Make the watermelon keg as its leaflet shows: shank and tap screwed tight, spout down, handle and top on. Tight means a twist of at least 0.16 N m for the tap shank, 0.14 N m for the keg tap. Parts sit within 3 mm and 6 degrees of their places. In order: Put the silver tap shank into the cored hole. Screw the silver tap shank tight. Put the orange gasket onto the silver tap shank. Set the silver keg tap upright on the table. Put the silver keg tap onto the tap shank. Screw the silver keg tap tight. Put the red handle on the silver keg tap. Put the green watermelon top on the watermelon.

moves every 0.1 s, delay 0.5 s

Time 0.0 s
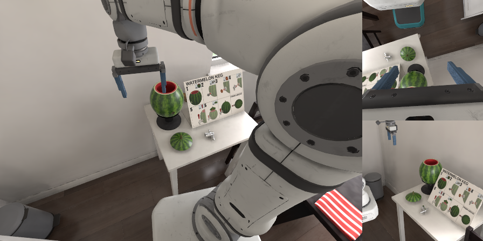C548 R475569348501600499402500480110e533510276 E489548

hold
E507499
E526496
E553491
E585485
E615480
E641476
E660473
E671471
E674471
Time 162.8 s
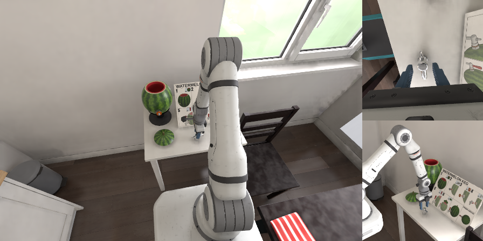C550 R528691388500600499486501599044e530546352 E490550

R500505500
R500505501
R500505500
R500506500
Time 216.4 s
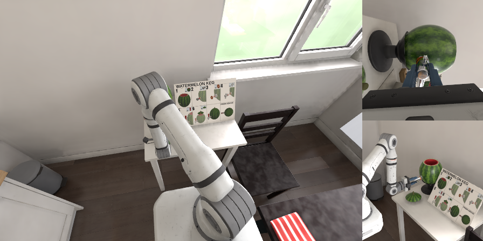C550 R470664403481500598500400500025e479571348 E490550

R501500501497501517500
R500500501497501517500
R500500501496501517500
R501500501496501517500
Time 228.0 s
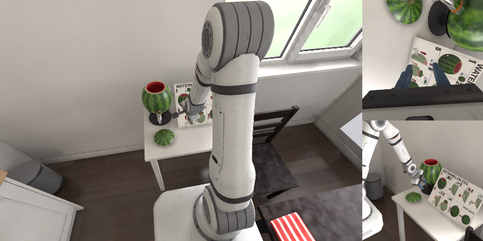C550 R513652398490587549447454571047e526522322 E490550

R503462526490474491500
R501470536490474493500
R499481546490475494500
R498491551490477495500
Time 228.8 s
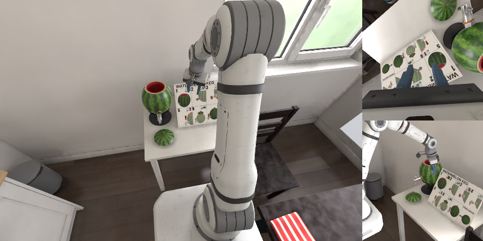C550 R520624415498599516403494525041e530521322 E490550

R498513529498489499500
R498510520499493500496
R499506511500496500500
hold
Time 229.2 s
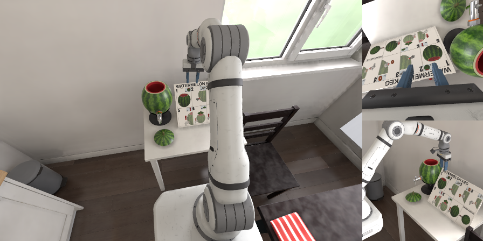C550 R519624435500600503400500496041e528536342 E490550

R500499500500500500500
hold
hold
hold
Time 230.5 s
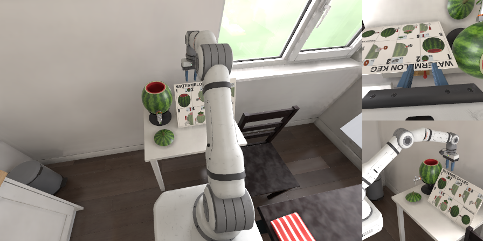C550 R518629447501600499402501482040e527551356 E490550

B544500500
B543500500
B539500500
B534500500
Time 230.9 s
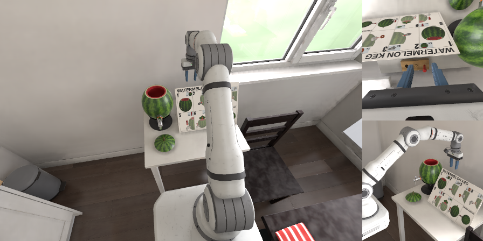C550 R518629447501600499402501482040e527551356 E490550

B528500500
B520500500
B510500500
hold
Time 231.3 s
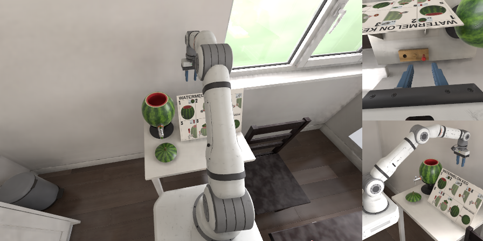C550 R518629446501600499402501482040e527551356 E490550

hold
hold
hold
hold
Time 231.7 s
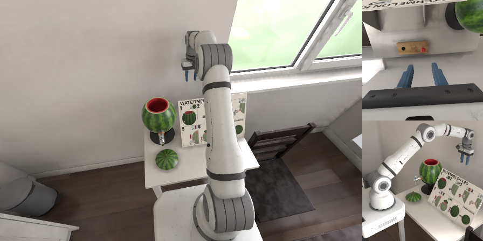C550 R518630446501600499402500482040e527551355 E490550

hold
hold
hold
R500509500
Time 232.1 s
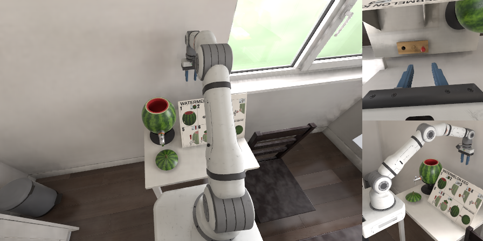C550 R518629446501600499402500482040e527551356 E490550

R500520501
R499534502
R499543503
R498548503
R498548503
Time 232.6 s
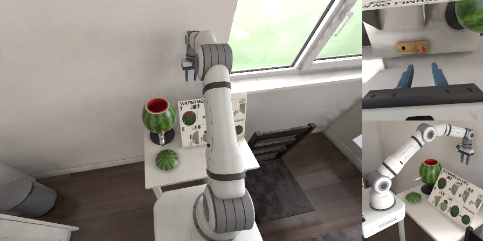C550 R518630447501600499402501482040e527552356 E490550

R498548503501500500500
R498546503
R499542502
R500537501
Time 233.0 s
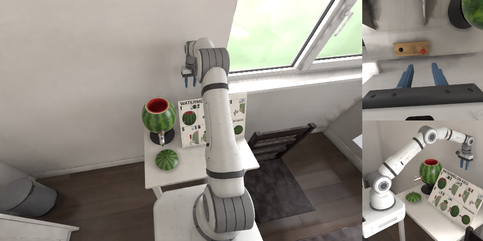C550 R518646448501600499402500482040e526558360 E490550

R501529499
R500520499
R500509499
hold
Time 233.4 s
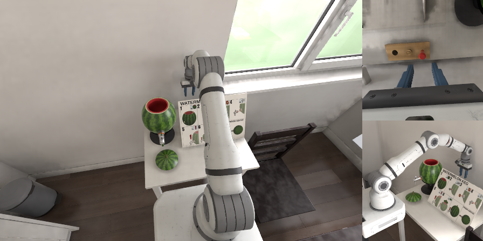C550 R517665449501600499402501482040e525567365 E490550

hold
hold
R500500500
R500501500
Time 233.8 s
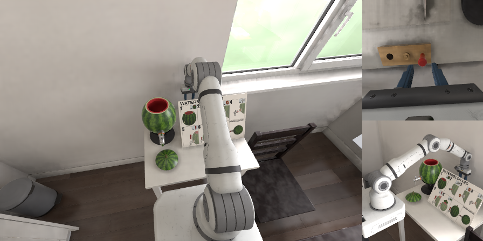C550 R517674449501600499402501482040e525571367 E490550

R500503500
R500505500
R501506499
R501506499
R501505499
R501505500
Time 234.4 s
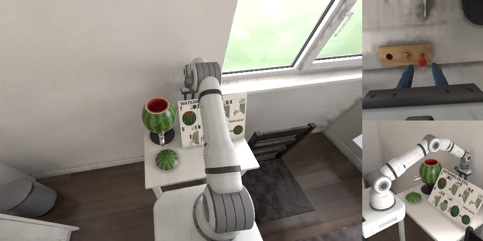C550 R517674449501600500402501482040e525571367 E490550

R501505500
R501506500
R500506500
R500506499
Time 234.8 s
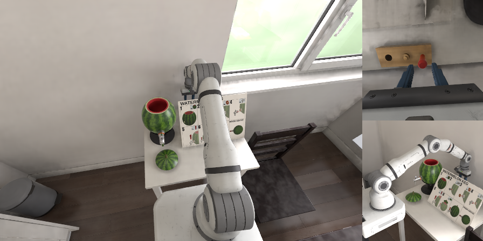C550 R517676449501600499402501482040e525572368 E490550

R500505499
R500505499
R500506500
R500506499
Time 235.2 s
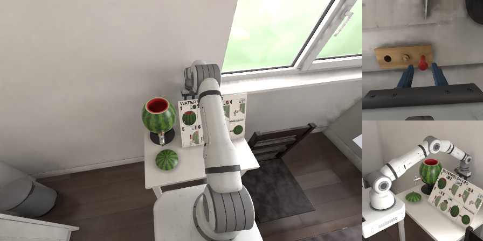C550 R518679449501600499402501482040e525574368 E490550

R500506499
R500504499
hold
hold
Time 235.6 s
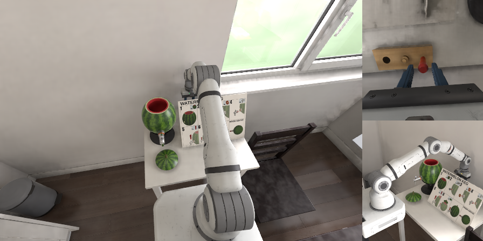C550 R517681448501600500402501482040e525575369 E490550

hold
R500500500500500500460
hold
hold
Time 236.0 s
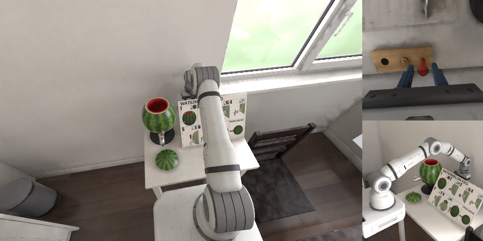C550 R517683448501600499402501482040e525576369 E490550

hold
hold
hold
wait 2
R500498500
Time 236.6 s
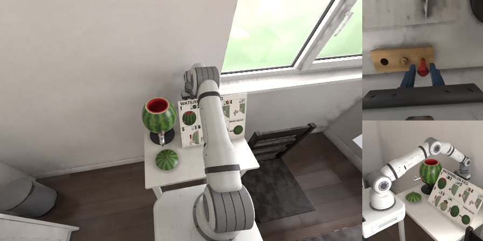C550 R517684448501600499402501482026e525576369 E490550

R500496500
R500494500
R500493499
R500493499
R500493499
R500494500
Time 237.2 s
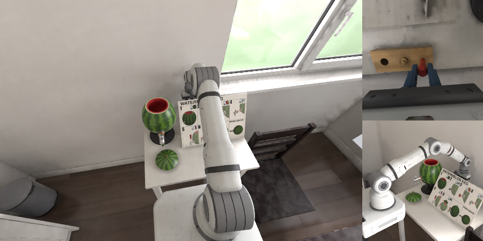C550 R517683448501600499402501482021e525576369 E490550

R500494500
R500494500
R500493500
R500493500
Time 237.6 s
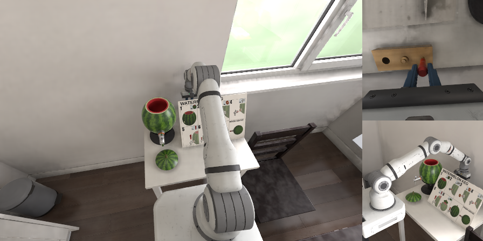C550 R517681448501600500402501482021e525574368 E490550

R500493500
R500493499
R500494499
R500495500
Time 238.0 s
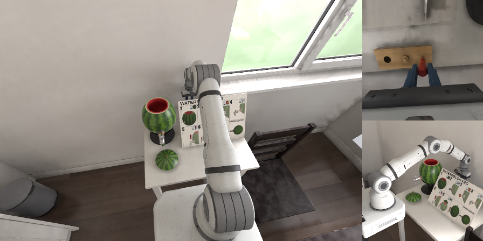C550 R517678448501600499402501482021e525573368 E490550

R500497500
hold
hold
R500490500
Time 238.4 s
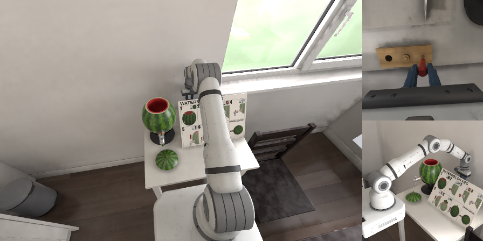C550 R517676448501600499402501482021e525572367 E490550

R500479500
R500464501
R500456501
R500451502
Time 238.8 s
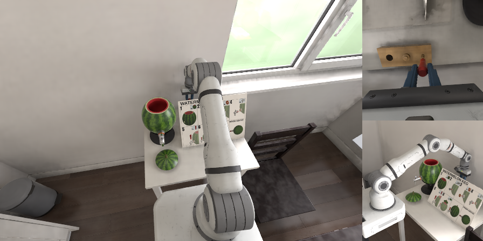C550 R517675448501600499402501482021e525571367 E490550

R500451501
R500451500
R501450498
R501450497
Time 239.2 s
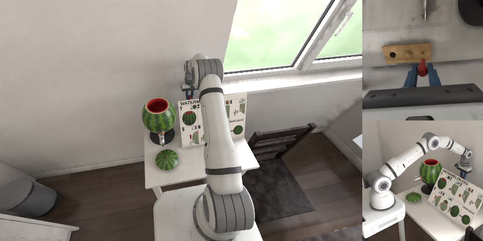C550 R517662449501600500402501482021e526565364 E490550

R501451497
R501456498
R501462498
R501472497
